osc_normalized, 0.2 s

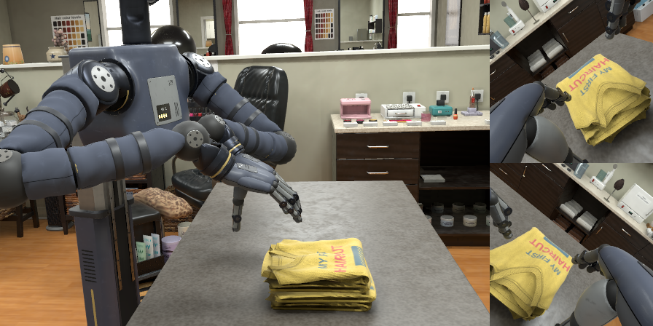R 460 -206 201, 10 18 -98, 87 46 18, 96, tips 15 -12 123, 21 105 124, 4 106 126, -13 107 122, -28 104 103. L 394 -61 167, 14 -11 -98, -98 -14 -12, 96, tips 15 12 123, 21 -105 125, 4 -106 125, -13 -106 122, -27 -102 104. Base. Camera 834 -1110 543, -40 89 -23, 91 41 -4

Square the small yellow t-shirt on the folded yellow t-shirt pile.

[0.012, 0.000, 0.069, -0.008, 0.048, -0.001, -1.00, 0.000, 0.000, 0.000, 0.000, 0.000, 0.000, 0.000, 0.000, 0.000, 0.000, 0.000, 0.000, 0.000, 0.000, 0.000, 0.028, 0.025, 0.101, -0.001, 0.040, -0.004, -1.00, 0.000, 0.000, 0.000, 0.000, 0.000, 0.000, 0.000, 0.000, 0.000, 0.000, 0.000, 0.000, 0.000, 0.000, 0.000, 0.000, 0.000, 0.000]
